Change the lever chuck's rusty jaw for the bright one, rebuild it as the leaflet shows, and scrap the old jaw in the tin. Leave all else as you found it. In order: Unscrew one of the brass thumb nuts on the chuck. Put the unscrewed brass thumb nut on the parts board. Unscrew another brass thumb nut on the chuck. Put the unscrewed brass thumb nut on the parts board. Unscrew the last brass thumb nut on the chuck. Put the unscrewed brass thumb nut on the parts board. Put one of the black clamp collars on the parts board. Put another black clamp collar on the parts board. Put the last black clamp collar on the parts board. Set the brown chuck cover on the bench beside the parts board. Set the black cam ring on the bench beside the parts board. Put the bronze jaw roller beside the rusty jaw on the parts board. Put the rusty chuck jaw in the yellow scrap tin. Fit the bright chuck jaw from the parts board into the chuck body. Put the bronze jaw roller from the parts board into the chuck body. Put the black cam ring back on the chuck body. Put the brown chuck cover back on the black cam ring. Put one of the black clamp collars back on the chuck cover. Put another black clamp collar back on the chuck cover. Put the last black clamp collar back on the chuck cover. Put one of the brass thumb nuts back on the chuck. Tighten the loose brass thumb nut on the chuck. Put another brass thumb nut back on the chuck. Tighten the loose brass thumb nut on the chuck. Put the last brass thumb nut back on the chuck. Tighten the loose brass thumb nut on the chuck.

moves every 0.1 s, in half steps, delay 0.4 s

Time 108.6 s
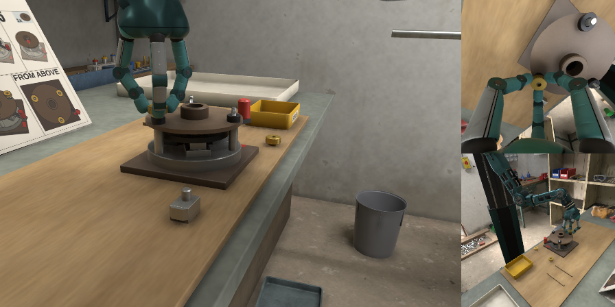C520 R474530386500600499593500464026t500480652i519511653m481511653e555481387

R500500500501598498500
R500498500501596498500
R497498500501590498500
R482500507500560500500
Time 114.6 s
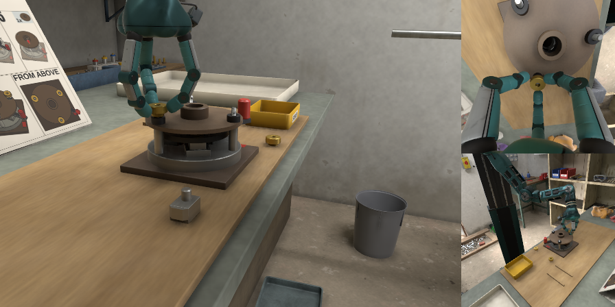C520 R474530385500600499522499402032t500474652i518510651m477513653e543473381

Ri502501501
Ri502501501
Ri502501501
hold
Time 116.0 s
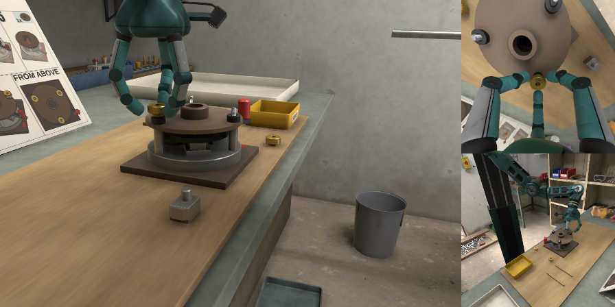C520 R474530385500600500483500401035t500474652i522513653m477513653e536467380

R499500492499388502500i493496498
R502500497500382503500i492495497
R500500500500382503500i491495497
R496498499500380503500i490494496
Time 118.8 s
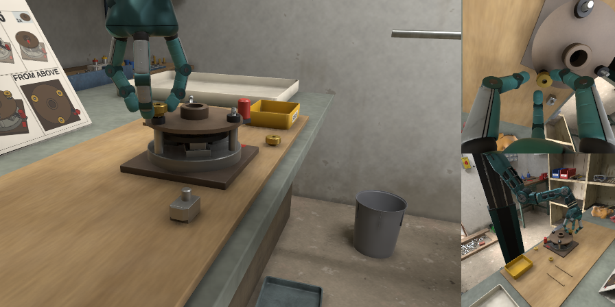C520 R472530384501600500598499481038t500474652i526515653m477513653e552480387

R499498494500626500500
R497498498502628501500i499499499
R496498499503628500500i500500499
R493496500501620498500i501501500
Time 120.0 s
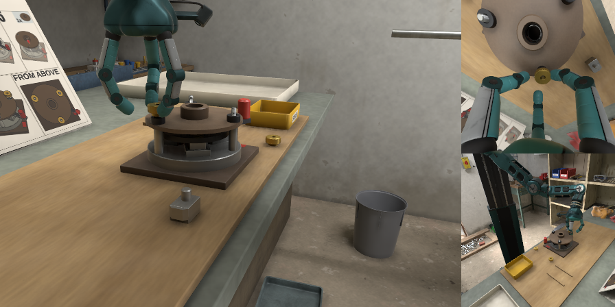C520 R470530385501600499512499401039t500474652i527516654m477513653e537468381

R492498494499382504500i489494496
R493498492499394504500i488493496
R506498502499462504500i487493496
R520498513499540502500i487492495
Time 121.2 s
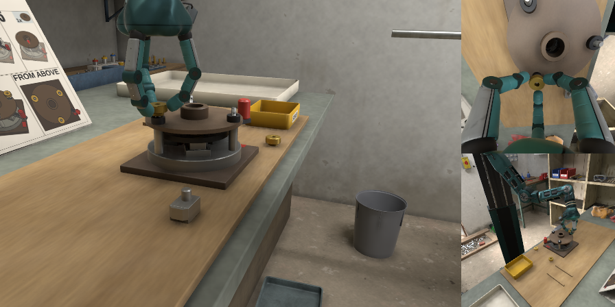C520 R475530385500600499528499404031t500474652i517510650m477513653e546475382

R475498506500460500500i501500500
R488500499499414502500
R499502494502388501500i493496498
R503502500502382501500i492495498
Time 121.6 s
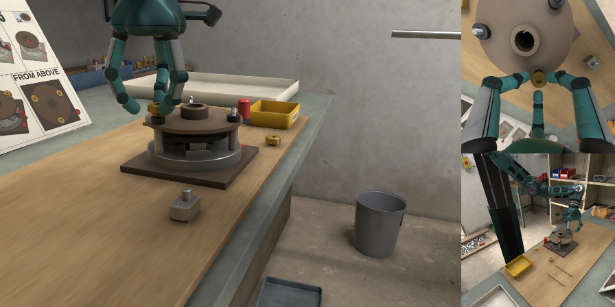C520 R471530386501600499485500401037t500474652i525514653m477513653e533464380

R502502501500380503500i491495497
R497502500499380504500i490494497
R492500497499382504500i489494497
R494500495499396504500i488493496
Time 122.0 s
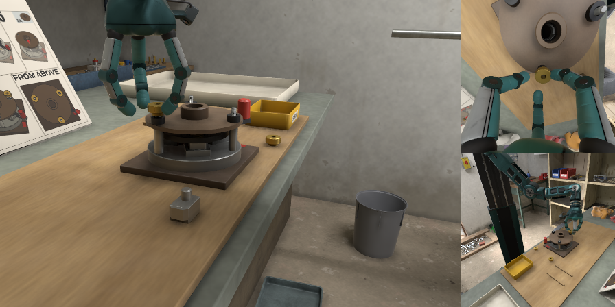C520 R471530384502600499551499414040t500474652i528516654m477513653e543473382

R508500503499470504500i487493496
R523500513499552502500
R520500507499598502500i490494496
R508498496502610501500i494497498
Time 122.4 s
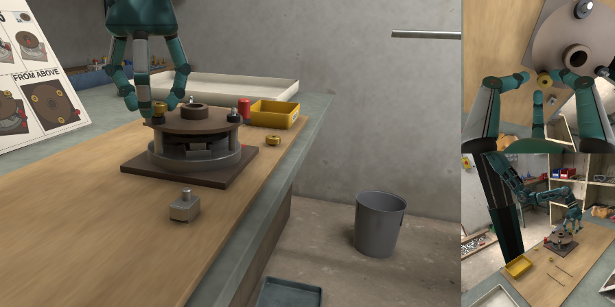C520 R471530384501600500597499475038t500474652i526515653m477513653e552480387

R499496494502612501500i498499499
R497498498500612500500i499500500
R496500499500612500500i501500500
R496498499501606498500i502501501
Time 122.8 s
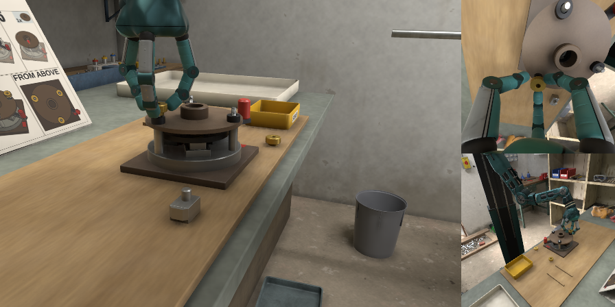C520 R475530386500600500565499424031t500474652i517510650m477513653e552479384

R497498500503578500500i502501501
R500496500501548498500i502501501
R503498500501522498500i502501501
Ri503502501
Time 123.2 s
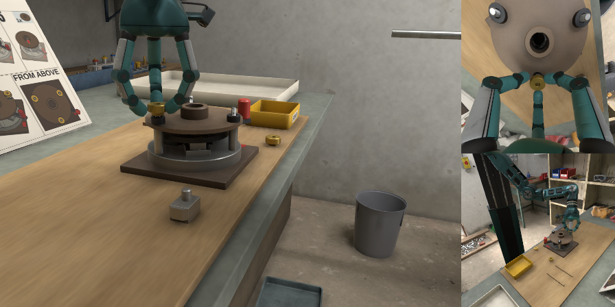C520 R474530385500600499504499400032t500474652i518511651m477513653e540471381

hold
hold
R482500507
R470500513500492500500
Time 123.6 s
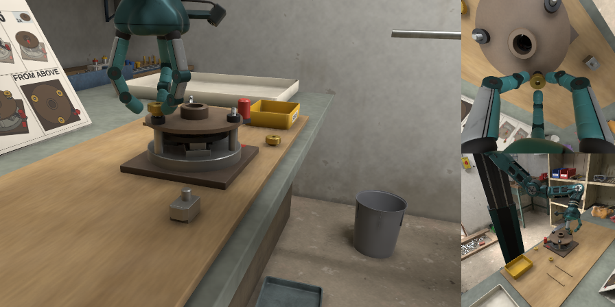C520 R474529385500600500482500402034t500474652i521512652m477513653e536467380

R475500506499454502500
R490500497499412502500
R500502493499388502500i493496498
R502502497502382501500i492495498
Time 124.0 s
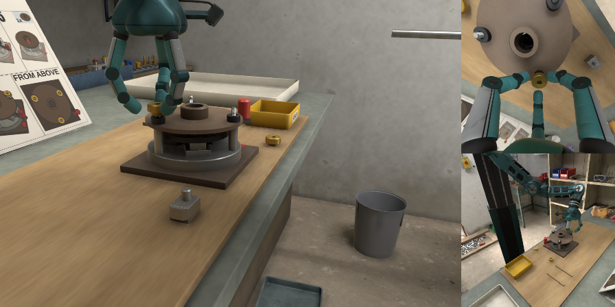C520 R471529386501600500487500401039t500474652i527516654m477513653e533464380

R500502500500382503500i491495497
R497502500500380503500i490495497
R494502498500380503500i490494497
R494500495499394504500i489494497
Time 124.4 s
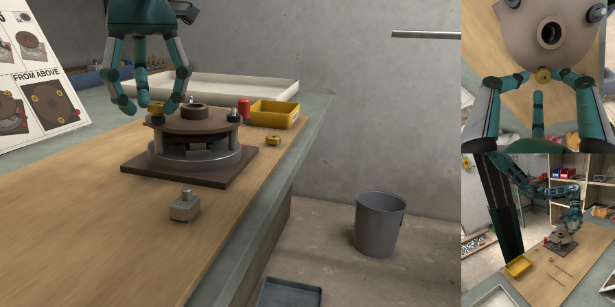C520 R471529384501600499550499414040t500474652i528516654m477513653e544474382

R508498503498462503500i489494497
R525498514498540503500i489494496
R524500508499594502500i491495497
R511500498500618500500i495497498
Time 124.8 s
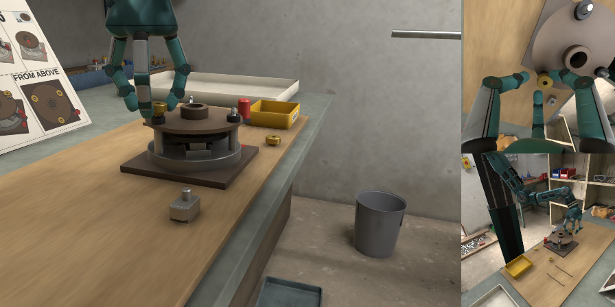C520 R471530384501600501597499476038t500474652i526515653m477513653e552480387

R498498496501626498500i503502501
R497498498503628500500i505503502
R496498499503628500500i506503502
R494498501501620498500
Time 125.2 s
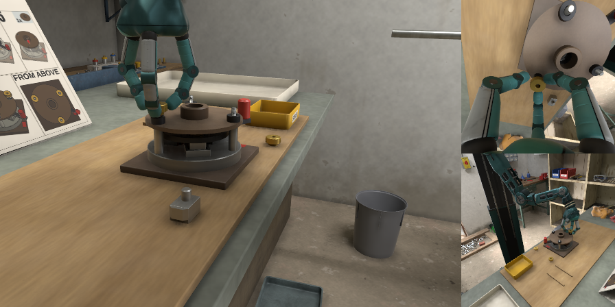C520 R475530386500600499574499433031t500474652i516509650m477513653e552480385

R482496507501578498500
R474496511501524498500
R479498504500458500500
R491498496500412500500
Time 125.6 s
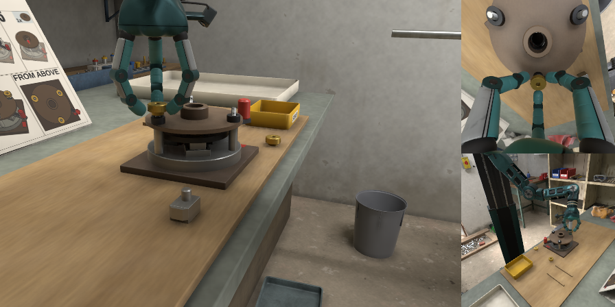C520 R473530386500600499488499401035t500474652i522513652m477513653e538469381

R499500492502386501500i493496498
R502500497502380501500i492495498
R501500498500380503500i491495497
R497498500500380503500i490494497
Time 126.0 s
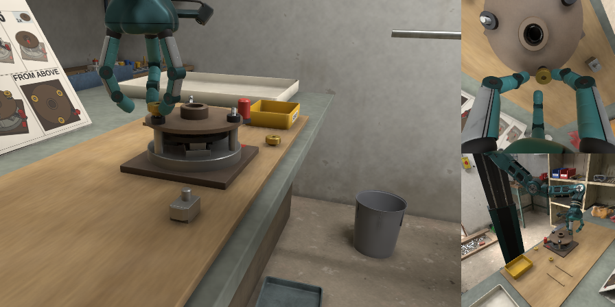C520 R470529385501600499511499401040t500474652i529517654m477513653e537468381

R494498495499380504500i489494497
R494498495499392504500i488493496
R506498505499460504500i488493496
R521500516500538503500i487493496
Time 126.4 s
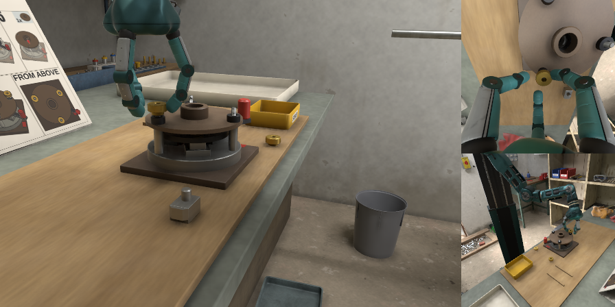C520 R471529384502600500581498441040t500474652i528516654m477513653e549478384

R520500510500594500500i489494496
R508500499500616500500
R499498494502624501500i498499499
R498498496503626500500i499500500
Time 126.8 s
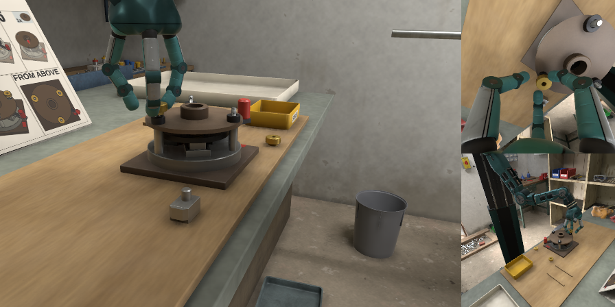C520 R473529386501600500594499467034t500474652i520512652m477513653e554481387

R497498498503628500500i501500500
R494498501503620500500i502501501
R482498507503578500500i502501501
R472498511501524498500i502501501
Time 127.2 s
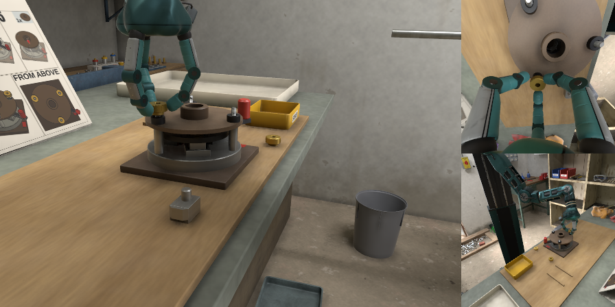C520 R475530385500600499538499408031t500474652i517510650m477513653e546475382

R478498506500460500500
R491498496500410500500i496498498
R500500493500386500500
R501500496502380501500i492496497
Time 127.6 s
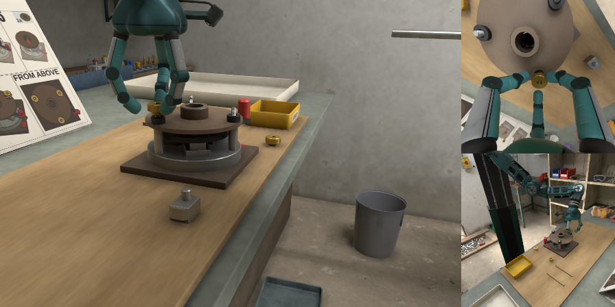C520 R472530386500600500483500401037t500474652i525514653m477513653e533464381

R498498499500380503500i492495497
R496498499499380504500i491495497
R494498498499380504500i490494497
R494498495499394504500i489494497
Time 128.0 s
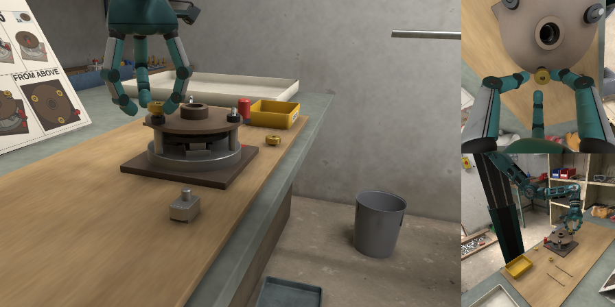C520 R471529384502600499550499413039t500474652i527516653m477513653e544474382

R506500505499468504500i489493496
R519500514500550503500i488493496
R518500509502598501500
R508498499502610501500
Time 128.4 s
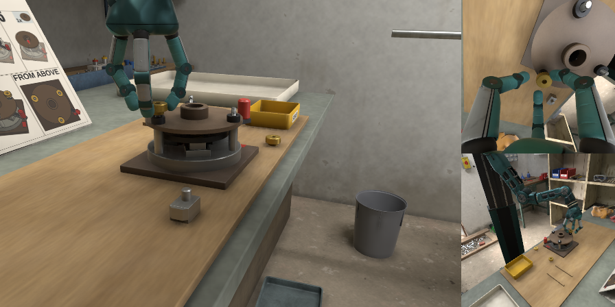C520 R472529384502600500597498475039t500474652i527515653m477513653e552480387

R501496496502612501500i498499499
R497498498502610501500i499500500
R496498499501610498500i501501500
R497498500501606498500i502501501
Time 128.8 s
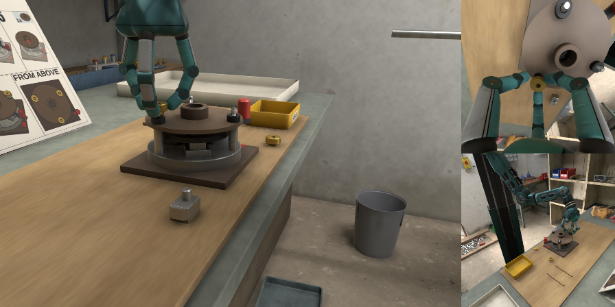C520 R475530386501600499572499431031t500474652i517510650m477513653e552479384

R499498502501578498500i503501501
R502498501503546500500i502501501
R502498501501520498500i502501501
Ri503502501
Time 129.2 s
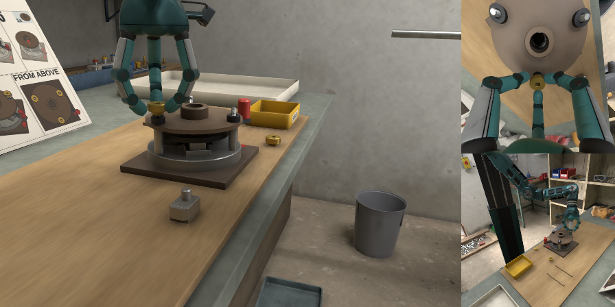C520 R474529385500600499496499400033t500474652i519511651m477513653e540470381

hold
R500500500500500500500
hold
R497500500
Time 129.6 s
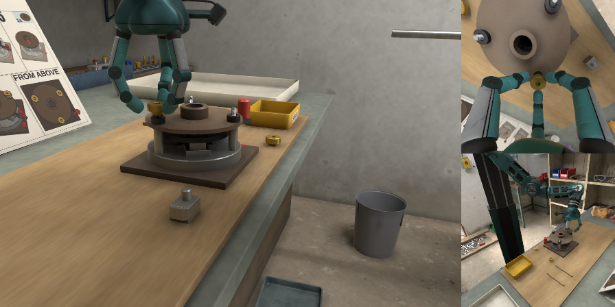C520 R474529385500600500482500402034t500474652i521512652m477513653e535467380

R485500506
R473498509500492500500
R478498503500454500500
R489500494499412502500
R500502493499388502500i493496498
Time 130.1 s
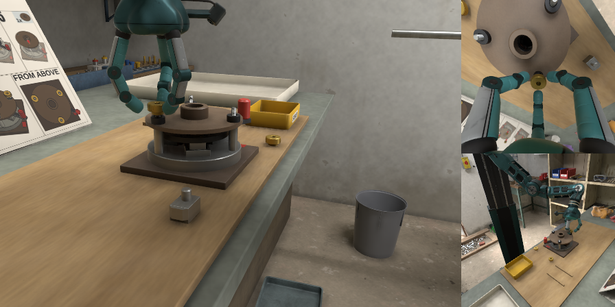C520 R473529386500600500482500402036t500474652i523513652m477513653e534466380

R502500497500382503500i492495498
R503500500500382503500i491495498
R498500499500380503500i491495497
R494502495499380502500i490494497
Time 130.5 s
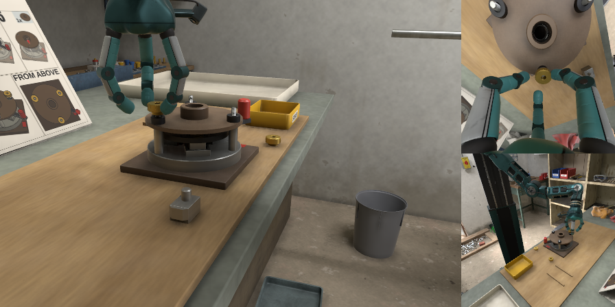C520 R471529385501600499532499405040t500474652i528516654m477513653e540471381

R494500495499396504500
R508498503499470504500i489494496
R522498514499552502500
R520498507499600502500i491495497
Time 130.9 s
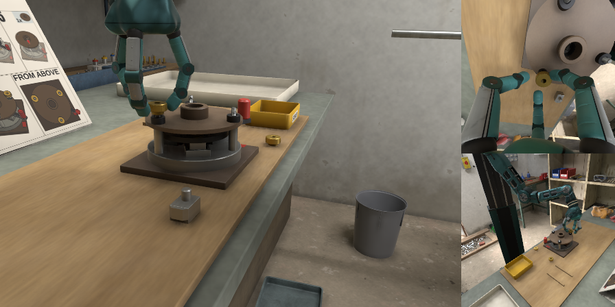C520 R472529384502600500591498460039t500474652i527515654m477513653e551479386

R508498499500612500500i495497498
R499500494500612500500i502501501
R497500498501612498500i504502502
R497500500501612498500i505503502
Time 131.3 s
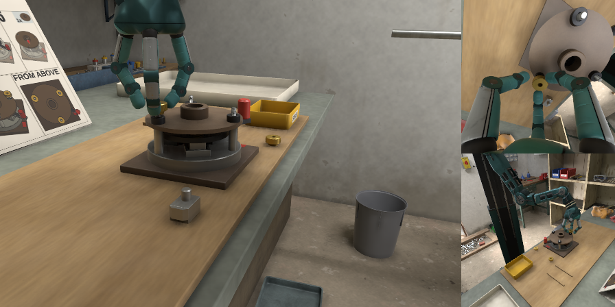C520 R474529386500600499584499446031t500474652i517510650m477513653e554481386

R499500502501606498500
R502500501503578500500
R502498501501546498500
R503498500501520498500
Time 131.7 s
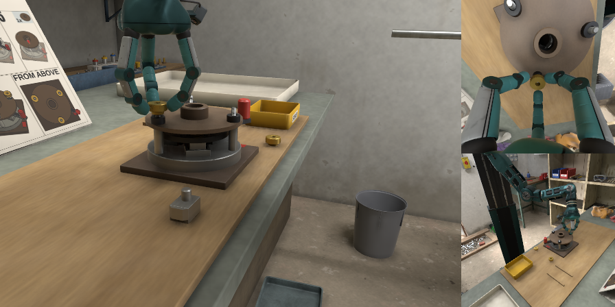C520 R474529385500600499522499402034t500474652i520512652m477513653e543473381

hold
R500500500500500500500
hold
R500500500t500502500i498499500m503498500
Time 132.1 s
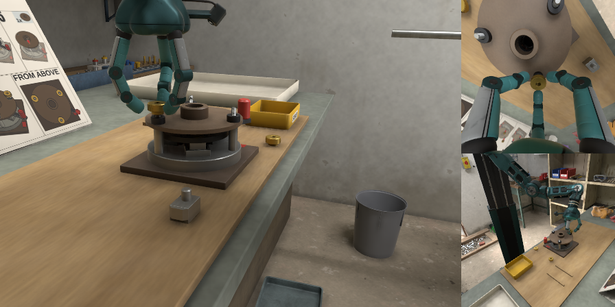C520 R474529386500600500482500402035t500474652i522513652m477513653e536467380

Rt500505500i496498500m505497500
R501500498500498500500
R500500500500496500500t500505500i496498500m505497500
R500500500500490500500t500505500i496498500m505497500
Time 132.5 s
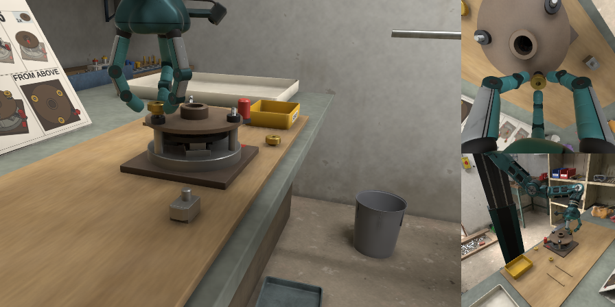C520 R474529386500600500482500402034t500475652i522513652m478513653e536467380

R500500500500462500500t500499500i496498500m501500500
R501502498500430500500t500503498i496498498m504498497
R503504500500402500500t500507497i491495496m509495495
R502502501500384500500t500512495i487493493m513492493
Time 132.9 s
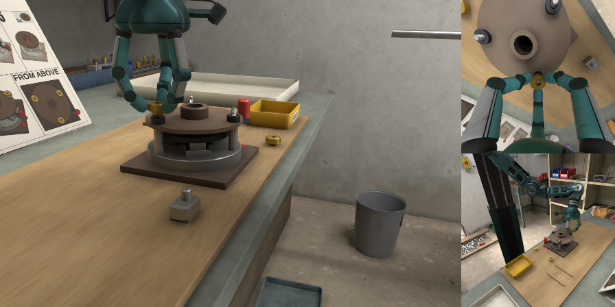C520 R474529385500600500488500401024t500479653i518510653m482510653e536468380

R502502501499378502500t500512495
R502502501499376502500
R502502501499376502500i488492493
R502502501499384502500
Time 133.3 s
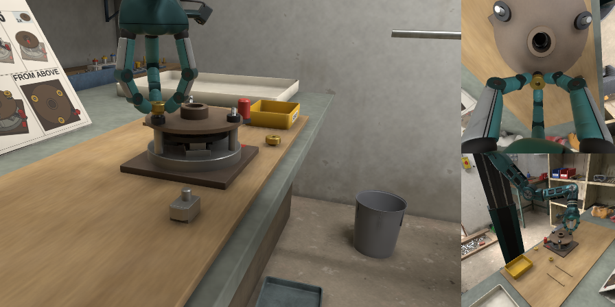C520 R474529385501600500546500411022t500479652i517510652m484509652e547476382

R499502502499424502500i488492493
hold
hold
hold
